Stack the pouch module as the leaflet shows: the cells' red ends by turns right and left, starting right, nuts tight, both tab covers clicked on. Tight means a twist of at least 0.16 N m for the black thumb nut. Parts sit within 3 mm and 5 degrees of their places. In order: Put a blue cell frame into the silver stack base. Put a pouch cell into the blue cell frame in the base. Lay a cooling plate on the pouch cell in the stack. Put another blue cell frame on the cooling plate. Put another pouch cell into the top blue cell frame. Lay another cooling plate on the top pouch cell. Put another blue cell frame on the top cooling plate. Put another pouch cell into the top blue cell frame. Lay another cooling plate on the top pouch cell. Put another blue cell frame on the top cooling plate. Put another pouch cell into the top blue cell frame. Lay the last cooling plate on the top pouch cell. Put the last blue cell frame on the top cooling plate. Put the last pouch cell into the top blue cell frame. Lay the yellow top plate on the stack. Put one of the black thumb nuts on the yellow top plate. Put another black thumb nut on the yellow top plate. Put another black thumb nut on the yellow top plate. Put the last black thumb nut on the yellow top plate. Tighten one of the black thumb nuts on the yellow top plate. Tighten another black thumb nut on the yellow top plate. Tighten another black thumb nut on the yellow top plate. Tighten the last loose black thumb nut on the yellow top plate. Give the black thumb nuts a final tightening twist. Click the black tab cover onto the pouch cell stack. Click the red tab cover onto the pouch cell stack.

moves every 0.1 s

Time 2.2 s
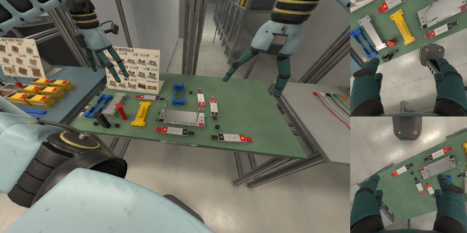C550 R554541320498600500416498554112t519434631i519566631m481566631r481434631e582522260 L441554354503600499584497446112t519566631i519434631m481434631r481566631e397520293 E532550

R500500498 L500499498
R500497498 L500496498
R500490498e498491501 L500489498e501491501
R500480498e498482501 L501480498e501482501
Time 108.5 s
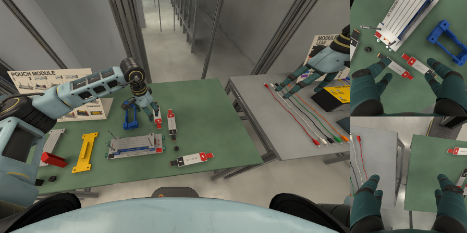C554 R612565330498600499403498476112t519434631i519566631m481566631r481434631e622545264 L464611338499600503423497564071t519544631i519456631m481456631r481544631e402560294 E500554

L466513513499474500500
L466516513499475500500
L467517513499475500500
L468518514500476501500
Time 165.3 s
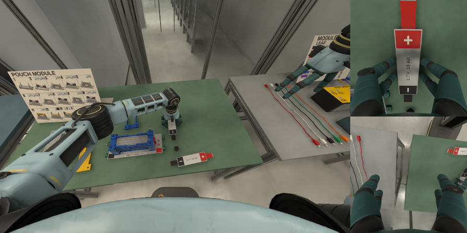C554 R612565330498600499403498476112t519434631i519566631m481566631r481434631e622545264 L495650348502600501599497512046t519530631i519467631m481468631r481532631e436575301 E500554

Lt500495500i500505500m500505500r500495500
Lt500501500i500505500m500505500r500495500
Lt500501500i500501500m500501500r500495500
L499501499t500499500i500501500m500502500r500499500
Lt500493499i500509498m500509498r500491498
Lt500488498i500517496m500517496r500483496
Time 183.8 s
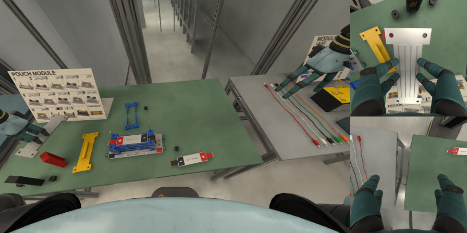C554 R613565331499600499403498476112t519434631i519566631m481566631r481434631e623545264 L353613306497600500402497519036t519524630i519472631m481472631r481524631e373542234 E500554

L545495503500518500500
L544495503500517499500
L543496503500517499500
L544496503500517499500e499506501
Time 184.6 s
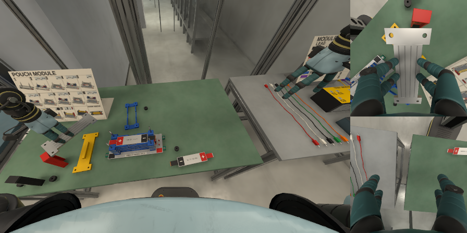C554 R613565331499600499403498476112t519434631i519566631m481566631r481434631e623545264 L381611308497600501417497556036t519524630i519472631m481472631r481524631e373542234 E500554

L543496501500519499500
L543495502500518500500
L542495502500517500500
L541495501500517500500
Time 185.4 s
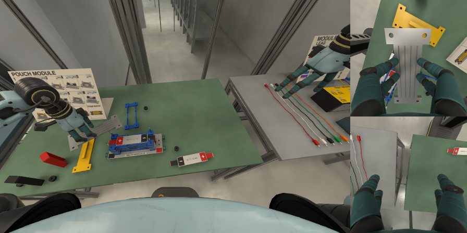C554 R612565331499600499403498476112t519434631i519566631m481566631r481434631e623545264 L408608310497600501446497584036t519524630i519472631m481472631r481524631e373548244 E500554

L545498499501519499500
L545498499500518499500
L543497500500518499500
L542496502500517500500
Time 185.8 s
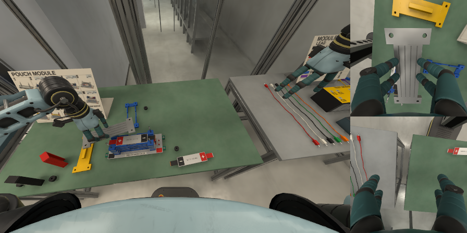C554 R612565331499600499403498476112t519434631i519566631m481566631r481434631e623545264 L423608310498600502465497594036t519524630i519472631m481472631r481524631e374553253 E500554

L541497502500517500500
L540498502500517500500
L534505501500514499500
L525510501501510499500
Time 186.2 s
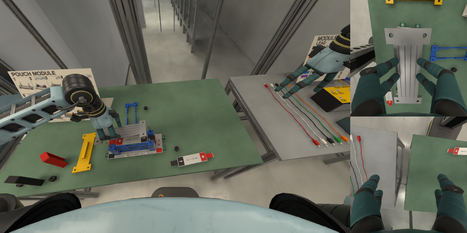C554 R612565331499600499403498476112t519434631i519566631m481566631r481434631e623545264 L436608312498600502483497599036t519524630i519472631m481472631r481524631e378559264 E500554

L515510500500506499500
hold
hold
hold
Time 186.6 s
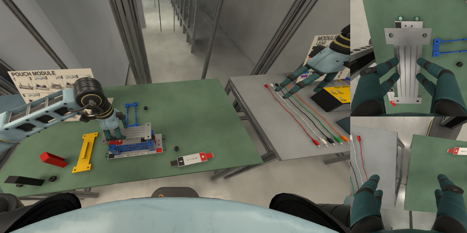C554 R612565331498600499403498476112t519434631i519566631m481566631r481434631e623545264 L440610312499600502488498599036t519524630i519472631m481472631r481524631e380562267 E500554

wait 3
L499500499
hold
hold
L499499499
hold
hold
L499500499
L499501499501500499500
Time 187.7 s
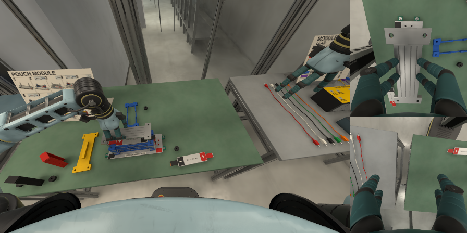C554 R612565331498600499403498476112t519434631i519566631m481566631r481434631e623545264 L440611312499600502488498599036t519524630i519472631m481472631r481524631e380561267 E500554

L499503499
L499504498
L499505498
L500506498
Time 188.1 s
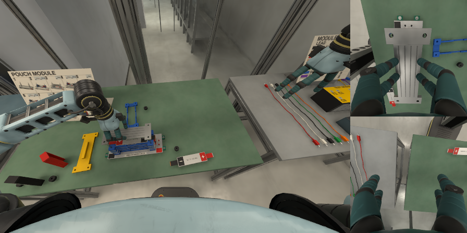C554 R612565331498600499403498476112t519434631i519566631m481566631r481434631e623545264 L439612312500600503488497599036t519524630i519472631m481472631r481524631e379562266 E500554

L500505499
L500505498
L500505498501500500500
L501505498502500501500
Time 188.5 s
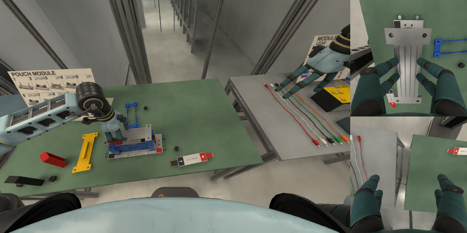C554 R612565331498600499403498476112t519434631i519566631m481566631r481434631e623545264 L440614312500600503488497599036t519524630i519472631m481472631r481524631e379562265 E500554

L501506498504500502500
L502506498504500503500
L502507498504500502500
L501507498
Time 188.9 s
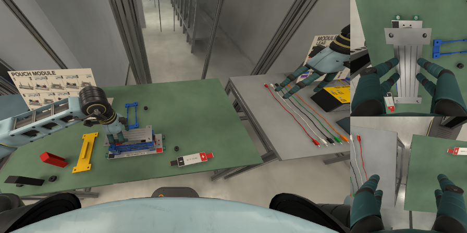C554 R612565331498600499403498476112t519434631i519566631m481566631r481434631e623545264 L440616312497600507489493599036t519524630i519472631m481472631r481524631e380563266 E500554

L501508498501500500500
L501508498
L501507498
L501507498
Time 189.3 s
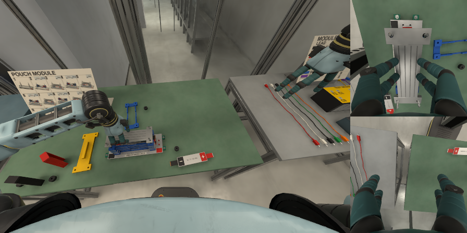C554 R612565331498600499403498476112t519434631i519566631m481566631r481434631e623545264 L440619312496600508489492599036t519524630i519472631m481472631r481524631e380564265 E500554

L500506498
hold
hold
hold
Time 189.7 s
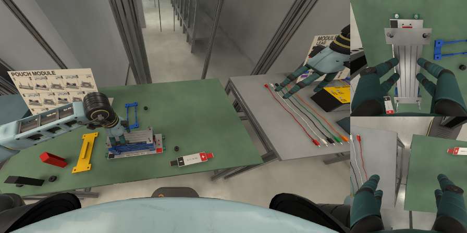C554 R612565330498600499403498476112t519434631i519566631m481566631r481434631e623545264 L440621312496600508489492599036t519525630i519473631m481473631r481525631e380564265 E500554

L500500497
hold
hold
L500499498
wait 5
L499507499496500498500
L497515500494500496500
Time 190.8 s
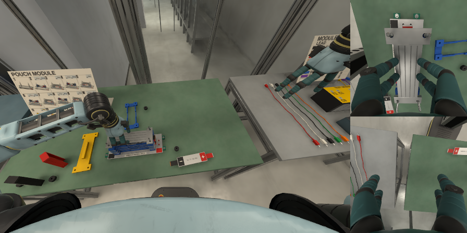C554 R612565330498600499403498476112t519434631i519566631m481566631r481434631e623545264 L440622312497600506489494599036t519524630i519472631m481473631r481525631e380564265 E500554

L497517500494500496500
L498514499m500531488
Lt500487496i500522493m500521493r500479492
Lt500504500i500502499m500502499r500500499
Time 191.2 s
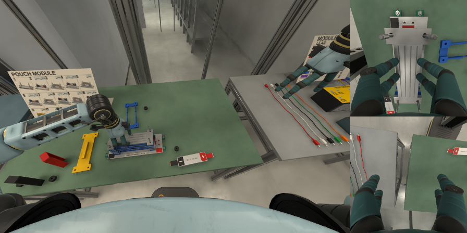C554 R612565331498600499403498476112t519434631i519566631m481566631r481434631e623545264 L439626312500600502488498599036t519524630i519473631m481473631r481524631e380566265 E500554

Lt500516501i500487501m500487501r500516501
Lt500519501i500484501m500484501r500519501
Lt500519500i500483500r500518500
Lt500507500i500492500m500493500r500509500
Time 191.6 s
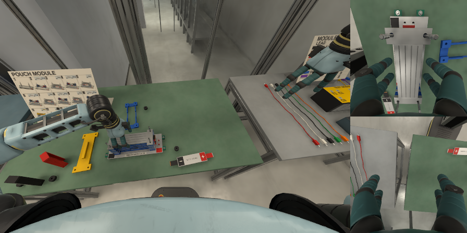C554 R612565331498600499403498476112t519434631i519566631m481566631r481434631e623545264 L439626312500600502488498599070t519544631i519458631m481459632r481542631e380566265 E500554

Lt500500499i500498500r500502500
L499498499t500499500i500499500m500498500r500502500
L500487500500498500500i500499500r500501500
L500476503500495500500
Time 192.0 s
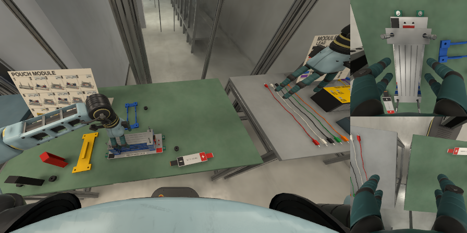C554 R612565331498600499403498476112t519434631i519566631m481566631r481434631e623545264 L439624312500600502487498599071t519544631i519457631m481457632r481544631e380565265 E500554

L498474510500487500500
L496480518500480500500
L494490525500472500500
L493497529500466500500
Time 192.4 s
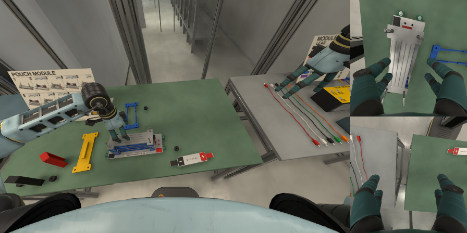C554 R612565331498600499403498476112t519434631i519566631m481566631r481434631e623545264 L438618318500600502465498594071t519544631i519456631m481457632r481544631e381565267 E500554

L492502531500463500500
L491503532500461500500
L491502533501461501500
L491502533501461501500
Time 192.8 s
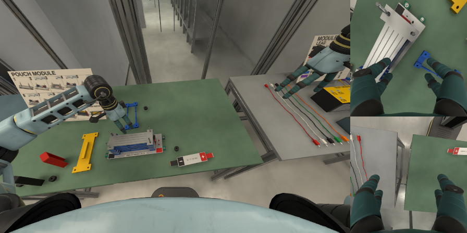C554 R612565331498600499403498476112t519434631i519566631m481566631r481434631e623545264 L436619328499600501428499570071t519544631i519456631m481457632r481544631e384567272 E500554

L492504532501462501500
L493508531501464501500
L492513529501466501500
L492518527501468500500
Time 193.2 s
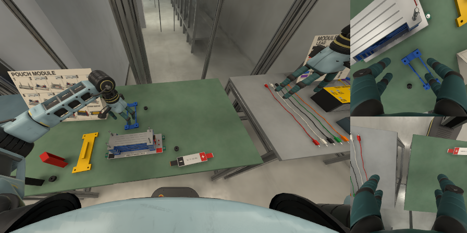C554 R612565330498600499403498476112t519434631i519566631m481566631r481434631e623545264 L434622338498600500406498535071t519544631i519456631m481457632r481544631e388570277 E500554

L492522526501469500500
L494524526501469500500
L494526526501470501500
L494528525501471501500
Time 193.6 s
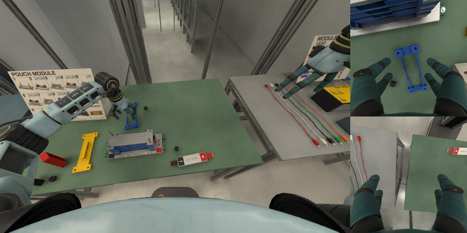C554 R612565330499600499403498476112t519434631i519566631m481566631r481434631e623545264 L432630347498600499400498501071t519544631i519456631m481457632r481544631e393573281 E500554

L495530522501475501500
L496529517501479500500
L498521510501487500500
hold
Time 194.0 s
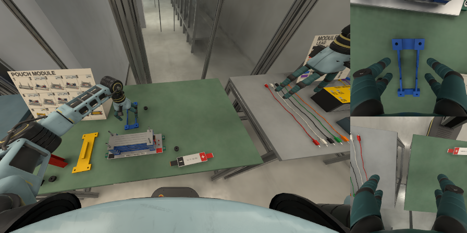C554 R612565330498600499403498476112t519434631i519566631m481566631r481434631e623545263 L431639352498600498402498479071t519544631i519456631m481457632r481544631e399576284 E500554

hold
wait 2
L500500499500500500500
hold
hold
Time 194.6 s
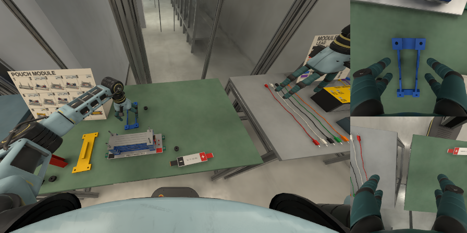C554 R612565330498600499403498476112t519434631i519566631m481566631r481434631e623545264 L431639353498600499402497478071t519544631i519456631m481457632r481544631e399577285 E500554

L499507500
L499514500
L500522498
L500525497
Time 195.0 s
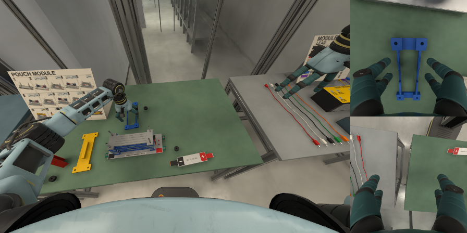C554 R612565330498600499403498476112t519434631i519566631m481566631r481434631e623545264 L431643353498600498402497478071t519544631i519456631m481457632r481544631e400578285 E500554

L500524497
L500519498
L499512498
hold
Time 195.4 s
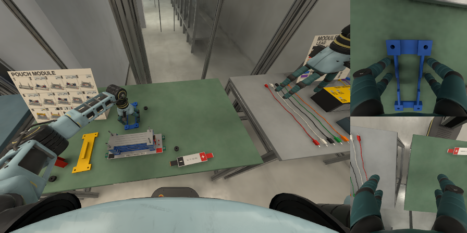C554 R612565330498600499403498476112t519434631i519566631m481566631r481434631e623545264 L432650352498600498402497478071t519544631i519456631m481457632r481544631e402580284 E500554

hold
Lt500495500i500504500m500504500r500495500
hold
Lt500495500i500505500
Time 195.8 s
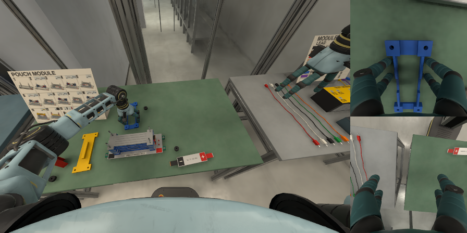C554 R612565330498600499403498476112t519434631i519566631m481566631r481434631e623545264 L431650352498600499402497478065t519540631i519459631m481459632r481541631e401581284 E500554

Lt500495500i500505500m500504500r500495500
Lt500495500i500505500m500504500r500495500
Lt500495500i500505500m500504500r500495500
Lt499500500i500500499m500505500r500495500
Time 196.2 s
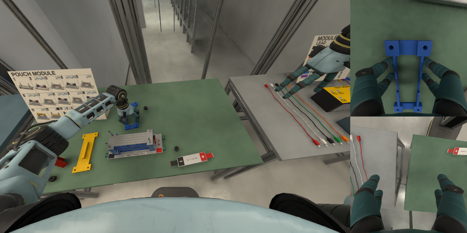C554 R612565330498600499403498476112t519434631i519566631m481566631r481434631e623545264 L431650352498600499402497478058t518536631i519462631m481462632r481536631e401581284 E500554

Lt500501500r500500499
Lt500497499i500505499m500504499r500496499
Lt500491499i500514499m500512498r500487498
Lt500486498i500521497m500520496r500479496
Lt500486498i500521497m500521496r500478496
Lr500479496
Li500521496
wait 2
L500485497500502500500
L500470495500505500500
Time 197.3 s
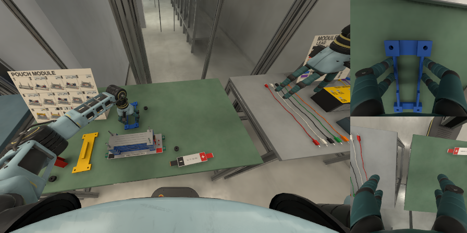C554 R612565330498600499403498476112t519434631i519566631m481566631r481434631e623545264 L431648352498600499402497479054t518534631i519464631m481464631r481534631e401580284 E500554

L500460491500511500500
L500458486500516500500
L501458481500521500500
L501458478500524500500
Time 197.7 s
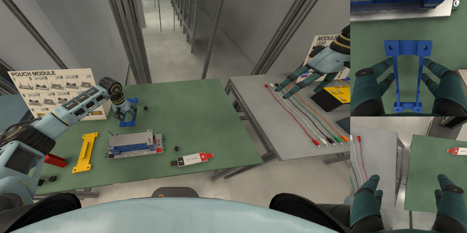C554 R612565330498600499403498476112t519434631i519566631m481566631r481434631e623545264 L432635348497600500400497497054t518534631i519464631m481464631r481534631e396576282 E500554

L501460477499525500500
L500463476499525500500
L500465476499525500500e485483491
L501466476499526500500
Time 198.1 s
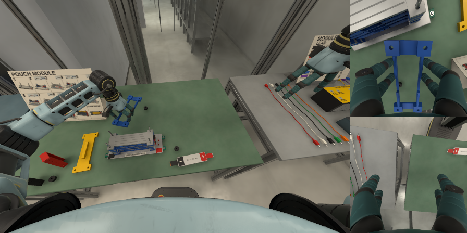C554 R612565330498600499403498476112t519434631i519566631m481566631r481434631e623545264 L432623341497600501403497525054t518534631i519464631m481464631r481534631e390571278 E500554

L502468475499527500500
L503469474499528500500
L503473473499529500500
L504477472499530500500
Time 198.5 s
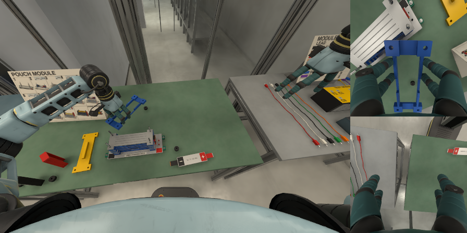C554 R612565330498600499403498476112t519434631i519566631m481566631r481434631e623545264 L432613333497600501416497554054t518534631i519464631m481464631r481534631e386566275 E500554

L504484469499534500500
L504490466499537500500
L504494463499539500500
L503495462499540500500
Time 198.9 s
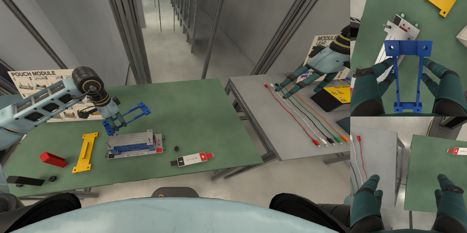C554 R612565330498600499403498476112t519434631i519566631m481566631r481434631e623545264 L433610323497600502444497583054t518534631i519464631m481464631r481534631e382563270 E500554

L503496462499540499500
L503498464499538499500
L502505471499531500500
L502510480499522500500
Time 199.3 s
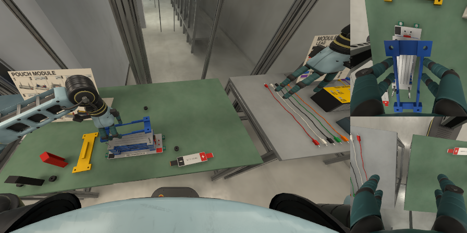C554 R612565331498600499403498476112t519434631i519566631m481566631r481434631e623545264 L434610313498600503481497598054t518534631i519464631m481464631r481534631e378560264 E500554

L501510489
L501506494500506500500
L500503497500502499500
hold
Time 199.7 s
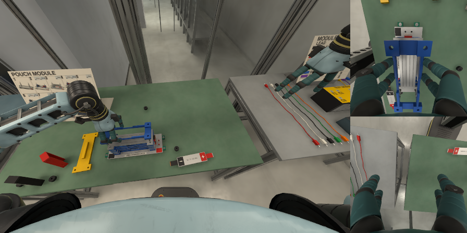C554 R612565331498600499403498476112t519434631i519566631m481566631r481434631e623545264 L435612311499600502488497599054t518534631i519464631m481464631r481534631e378560262 E500554

hold
L499499499
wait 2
L500500499
L499502499
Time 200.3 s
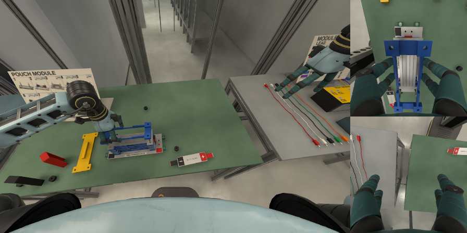C554 R612565331498600499403498476112t519434631i519566631m481566631r481434631e623545264 L435612311499600502488498599054t518534631i519464631m481464631r481534631e377560262 E500554

L499504499
L498506499
L499506499
L499506498
